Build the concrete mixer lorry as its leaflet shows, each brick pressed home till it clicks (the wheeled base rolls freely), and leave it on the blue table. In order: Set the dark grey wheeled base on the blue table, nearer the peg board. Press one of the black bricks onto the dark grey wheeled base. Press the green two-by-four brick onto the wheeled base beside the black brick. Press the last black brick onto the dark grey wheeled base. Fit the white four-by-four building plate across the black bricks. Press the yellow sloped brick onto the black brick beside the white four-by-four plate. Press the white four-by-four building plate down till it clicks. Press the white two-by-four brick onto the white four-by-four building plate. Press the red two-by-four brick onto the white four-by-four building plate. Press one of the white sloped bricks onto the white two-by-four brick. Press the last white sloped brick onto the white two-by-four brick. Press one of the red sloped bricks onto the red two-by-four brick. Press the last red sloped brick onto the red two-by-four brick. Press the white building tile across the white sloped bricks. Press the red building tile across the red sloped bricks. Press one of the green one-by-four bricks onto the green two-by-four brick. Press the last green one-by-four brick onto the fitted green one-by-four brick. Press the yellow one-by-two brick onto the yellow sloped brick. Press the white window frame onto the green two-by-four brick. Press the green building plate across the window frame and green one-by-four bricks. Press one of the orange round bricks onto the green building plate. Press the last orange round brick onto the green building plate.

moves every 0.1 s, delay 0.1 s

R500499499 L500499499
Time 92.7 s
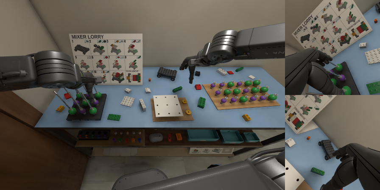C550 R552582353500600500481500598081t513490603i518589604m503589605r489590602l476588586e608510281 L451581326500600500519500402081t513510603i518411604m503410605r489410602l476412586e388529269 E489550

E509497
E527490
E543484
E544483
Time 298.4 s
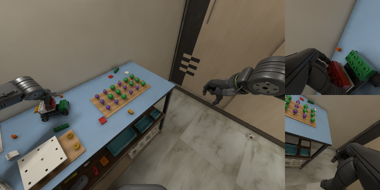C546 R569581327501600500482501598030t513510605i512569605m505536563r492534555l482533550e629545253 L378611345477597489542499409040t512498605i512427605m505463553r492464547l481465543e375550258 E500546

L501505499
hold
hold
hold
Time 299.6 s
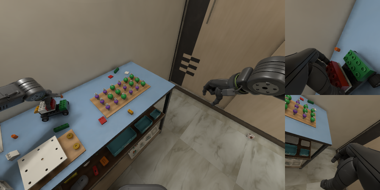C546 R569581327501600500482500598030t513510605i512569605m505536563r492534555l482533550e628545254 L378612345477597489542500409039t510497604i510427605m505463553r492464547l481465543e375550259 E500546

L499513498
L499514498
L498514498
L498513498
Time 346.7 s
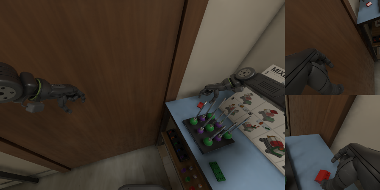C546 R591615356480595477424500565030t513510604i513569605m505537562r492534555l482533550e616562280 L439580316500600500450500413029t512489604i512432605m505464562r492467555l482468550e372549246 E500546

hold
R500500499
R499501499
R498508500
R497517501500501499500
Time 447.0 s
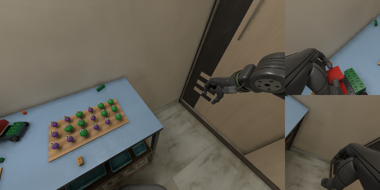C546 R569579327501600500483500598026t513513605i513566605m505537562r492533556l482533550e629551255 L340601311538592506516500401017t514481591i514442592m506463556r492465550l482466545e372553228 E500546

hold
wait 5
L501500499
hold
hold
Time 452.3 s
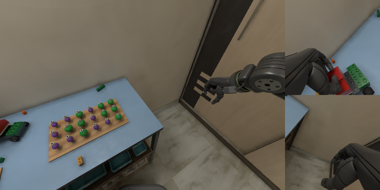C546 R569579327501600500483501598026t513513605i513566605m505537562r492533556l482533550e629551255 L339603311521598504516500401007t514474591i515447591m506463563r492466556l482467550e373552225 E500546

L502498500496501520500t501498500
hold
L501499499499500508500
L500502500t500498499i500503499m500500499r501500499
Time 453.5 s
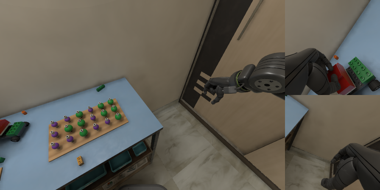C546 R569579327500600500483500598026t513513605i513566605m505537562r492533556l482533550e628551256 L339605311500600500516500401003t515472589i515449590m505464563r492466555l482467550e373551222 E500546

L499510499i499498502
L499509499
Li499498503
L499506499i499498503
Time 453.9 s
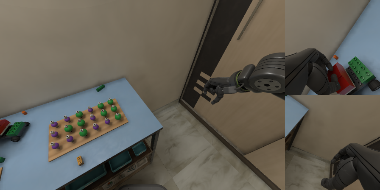C546 R568579327500600500483500598026t513513605i513566605m505537562r492533556l482533550e628551256 L338606311500600501516501401003t515472589i515449590m505464563r492466555l482467550e372551223 E500546

L499503499
Re501500500 L499500499t499502503e500504499
L499496499i499497504
L499490499
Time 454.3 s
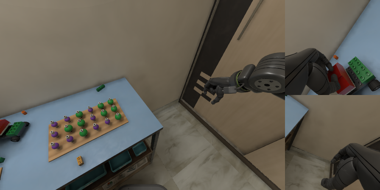C546 R569579327500600500483500598026t513513605i513566605m505537562r492533556l482533550e628551256 L339605311500600500516500401003t515472590i515450591m505464563r492466555l482467550e373551222 E500546

L500485499t500502501
L500482499
L501483499t500499498i500501498
L501488499
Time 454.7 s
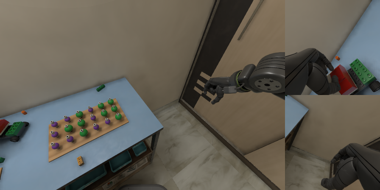C546 R569579327501600500483501598026t513513605i513566605m505537562r492533556l482533550e629551255 L339601311500600500516500401006t514474592i514447594m505464563r492466555l482467550e373551221 E500546

Li501502498
Li500501499
hold
Lt501500500
hold
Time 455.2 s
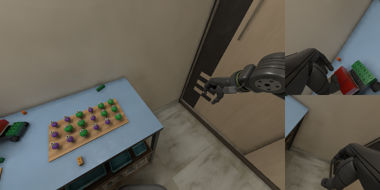C546 R569579327501600500483501598026t513513605i513566605m505537562r492533556l482533550e629551255 L339599311500600500516500401004t514472590i515448592m505464563r492466555l482467550e373551221 E500546

Lt501503500i500497499
L501498499t500505500i500496499
L501497499
L501492499
L500486499
L500477499
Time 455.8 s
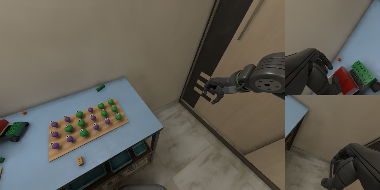C546 R569579327501600500483501598026t513513605i513566605m505537562r492533556l482533550e629551255 L339599311500600500516500401010t515477590i515445591m505464563r492466555l482467550e373551221 E500546

L500472499
L501476499
hold
hold
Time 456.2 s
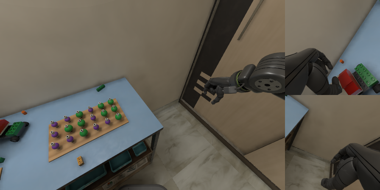C546 R569579327501600500483501598026t513513605i513566605m505537562r492533556l482533550e629551255 L339592311500600500516500401011t515477590i515445591m505464563r492466555l482467550e373551221 E500546

hold
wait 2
Lt500500501i499499502
Lt500505507i498492509
Lt500517514i498480514
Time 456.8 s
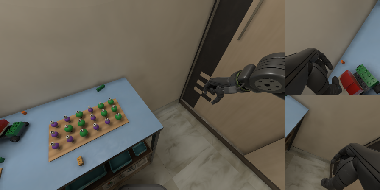C546 R569579327501600500483501598026t513513605i513566605m505537562r492533556l482533550e629551255 L339590311500600500516500401011t514477591i514444592m505464563r492466555l482467550e373550221 E500546

Lt501527513i498473511
Lt499528506i500476504
Lt498519500i501486499
hold
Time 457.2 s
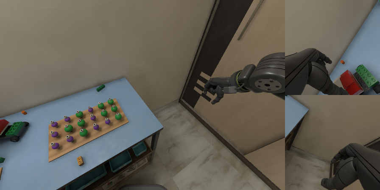C546 R569579327501600500483500598026t513513605i513566605m505537562r492533556l482533550e629551255 L339590311500600500516500401054t514505605i512414605m505464563r492466555l482467550e373550221 E500546

hold
hold
L518504514500504502500t500497501i500503501
L535509529499508504500t500493502i500507502m500500499
L550513543499512506500t500496501i500502500m501500500
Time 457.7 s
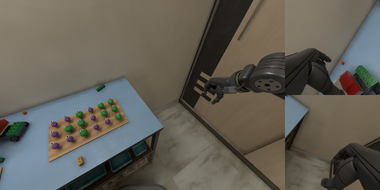C546 R569579327501600500483500598026t513513605i513566605m505537562r492533556l482533550e629551255 L341591313499600500514500401059t513509604i513413604m505464563r492466555l482467550e373550222 E500546

L555514548500513506500t500495501i500502501m500500499
L557515549500513506500t500501500i500499500m500500501
L557515549501513506500t500501500
L558515548501513506500
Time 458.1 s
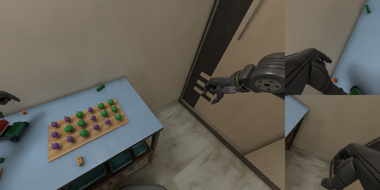C546 R569579327501600500483501598026t513513605i513566605m505537562r492533556l482533550e629551255 L357595327493600499501499400053t513505605i513415605m505464562r492466555l482467550e372550230 E500546

L558515549501513506500
L558515549501514506500m500500499
L558516549501514506500e506506551
L558516549502514506500e509505553
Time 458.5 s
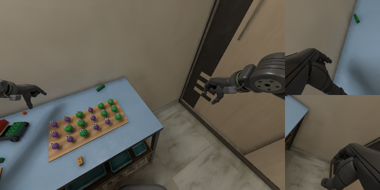C546 R569579327501600500483500598026t513513605i513566605m505537562r492533556l482533550e629551255 L374600343486599501486499401054t513506605i513416605m505464563r492466555l482467550e372552243 E500546

L557515549502513506500
L557515549502513506500
L557515549502513506500
L557516549503513506500
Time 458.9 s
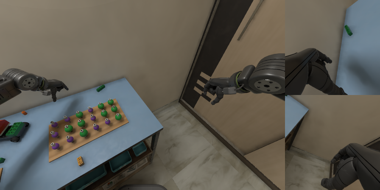C546 R569579327501600500483500598026t513513605i513566605m505537562r492533556l482533550e629551255 L392606359480598505472499404054t513506605i513416605m505464562r492466555l482467550e376555260 E500546

L557516548503513506500
L557515548503513506500
L557515548503513505500e538508553
L555515547504513505500
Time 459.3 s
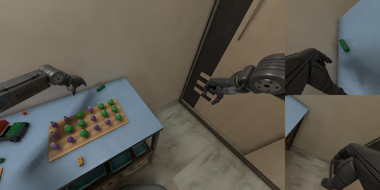C546 R569579327501600500483500598026t513513605i513566605m505537562r492533556l482533550e629551255 L409611374475596510459499409054t513506605i513416605m505464562r492466555l482467550e384558277 E500546

L553514545504513505500
L546512539504511505500
L537510531503509504500
L523506520
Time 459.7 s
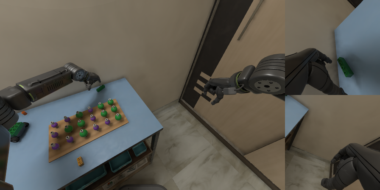C546 R569580326501600500483500598026t513513605i513566605m505537562r492533556l482533550e628551254 L423615387473595516448499414054t513506605i513416605m505464562r492466555l482467550e396561292 E500546

L512503510
hold
hold
hold
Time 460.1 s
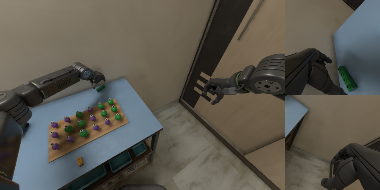C546 R569579326501600500483500598026t513513605i513566605m505537562r492533556l482533550e628551254 L429617392471594519444500417054t513506605i513416605m505464562r492466555l482467550e402562296 E500546

hold
hold
L499499499
L498499499
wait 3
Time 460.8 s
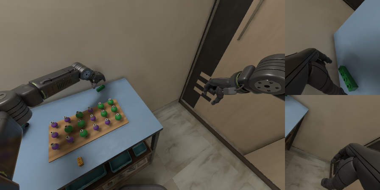C546 R569579326500600500483500598026t513513605i513566605m505537562r492533556l482533550e628551254 L429617392471594519444500417054t513506605i513416605m505464562r492466555l482467550e402562296 E500546

L498508500
L496516501
L497523501
L498525500
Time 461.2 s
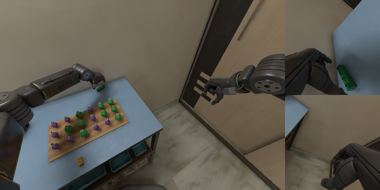C546 R569579326500600500483500598026t513513605i513566605m505537562r492533556l482533550e628551254 L428620393471594519444500417054t513506605i513416605m505464562r492466555l482467550e403563297 E500546

L499521500
L500516499
hold
L500504499
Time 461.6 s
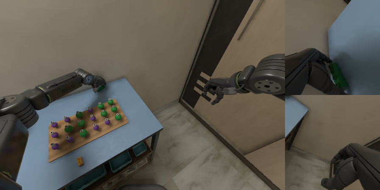C546 R569579326500600500483500598026t513513605i513566605m505537562r492533556l482533550e628551254 L428626393471594519445500417054t513506605i513416605m505464562r492466555l482467550e405567297 E500546

hold
hold
hold
Lt500498500i500502500
Lt500496500i500504500
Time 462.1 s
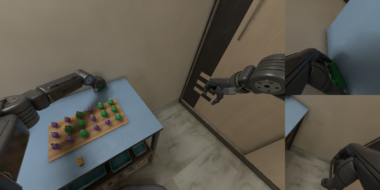C546 R569579326500600500483500598026t513513605i513566605m505537562r492533556l482533550e628551254 L428627393471594519444500417054t513506605i513416605m505464562r492466555l482467550e405567297 E500546

Lt500496500
Lt499496500i499504500
Lt499496500i499504500
Lt500496500i500504500
Lt500496500i500503500
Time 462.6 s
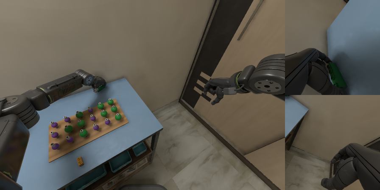C546 R569579326500600500483500598026t513513605i513566605m505537562r492533556l482533550e628551254 L428627393471594519444500417045t512501605i512422606m505464562r492466555l482467550e405567297 E500546

Lt500497500i500504500
Lt500501500i500500499
Lt500493500i500507500m500500499r500500499
Lt501485500i501514500m500500497r500500498l500500498
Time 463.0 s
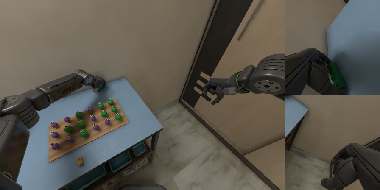C546 R569579326500600500483500598026t513513605i513566605m505537562r492533556l482533550e628551254 L428627393471594519444500417043t513499605i513424605m505464562r492466555l482467550e405567297 E500546

Lt501479499i501520499r500500497
Lm500500497l501500498
Lt501479498i502521498m500500497r500500498l501500498
Lr500500498
Lm500500497r500500498l500500498
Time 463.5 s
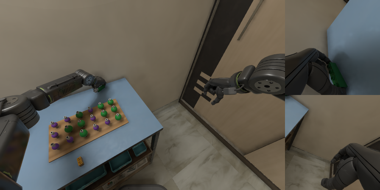C546 R569579326500600500483500598026t513513605i513566605m505537562r492533556l482533550e628551254 L428627393471594519444500417039t513496605i512426605m505464558r492467552l483467548e405567297 E500546

L500496499r500500498l500500498
L500491497
L500477490500497499500m500500498r500500498l500500498
L501463481500494499500e480480489
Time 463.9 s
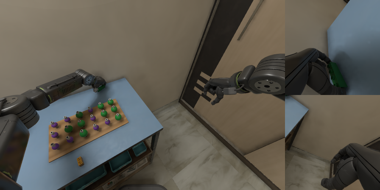C546 R569580326500600500483501598026t513513605i513566605m505537562r492533556l482533550e628551254 L428626393471594519445500417039t513496604i513426605m505464555r492467550l482467545e405567297 E500546

L501457467500489500500e471474481
L502460454500486500500m500499499r499499499l500499499
L503466445500484500500
L503471440500483500500
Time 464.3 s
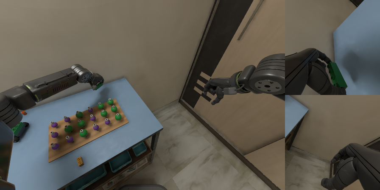C546 R569579326500600500483501598026t513513605i513566605m505537562r492533556l482533550e628551254 L428615385470594517452500412039t513496604i513426605m505463554r492467549l482467544e397560292 E500546

L503473438500482500500
L503474437499482500500t502479499m500500499r500499499l500499499
L503474437499482500500
L503475437499482500500e483488477
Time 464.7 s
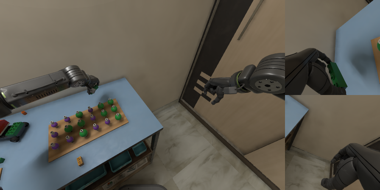C546 R569579327500600500483501598026t513513605i513566605m505537562r492533556l482533550e628551255 L429607369468594512466501406040t513496604i513426605m505463553r491466548l482466543e387557282 E500546

L503476439499483500500e486484480
Re500499500 L503478443499484500500e490479483
L503481450499486500500e493470487
L502485460499488500500e498464492
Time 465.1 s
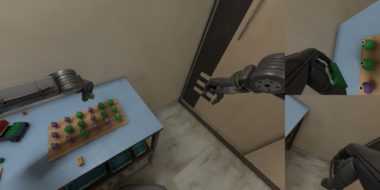C546 R569579327500600500483501598026t513513605i513566605m505537562r492533556l482533550e628551255 L430599348466594506486501401040t513496605i513426605m505463552r492465547l482465543e382553275 E500546

L501490473e501470496
hold
L499497493
L499498497499499500500
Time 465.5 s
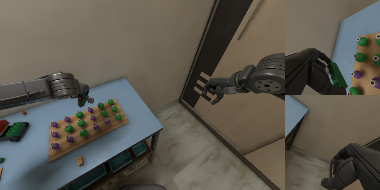C546 R569579327500600500483501598026t513513605i513566605m505537562r492533556l482533550e628551255 L431595338466594502496501400040t513496605i513426605m505463552r492465547l482465543e381544273 E500546

hold
hold
hold
B495504500
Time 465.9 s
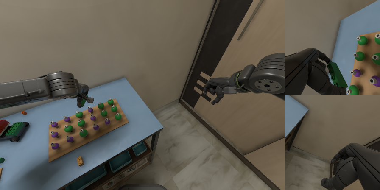C546 R569579327501600500483500598026t513513605i513566605m505537562r492533556l482533550e628551255 L431595337466594501497500400040t513496605i513426605m505463552r492465547l482465543e381543272 E500546

B487510500
B478518500
B470525500
B462531500
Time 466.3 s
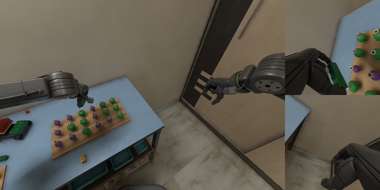C546 R568579326500600499483501598026t513513605i513566605m505537562r492533556l482533550e627550253 L431595337466594501497500400040t513496605i513426605m505463552r492465547l482465543e380543271 E500546

B455536499
B451540499
B448542500
B447543500
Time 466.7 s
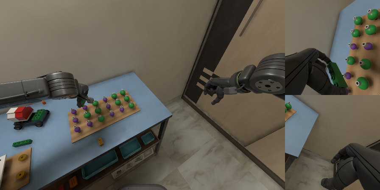C546 R568579326500600500483500598026t513513605i513566605m505537562r492533556l482533550e628550254 L431595337466594501497500400040t513496605i513426605m505463552r492465547l482465543e381543272 E500546

B447543500
B450541500
B454537500
L501500500 B459533500
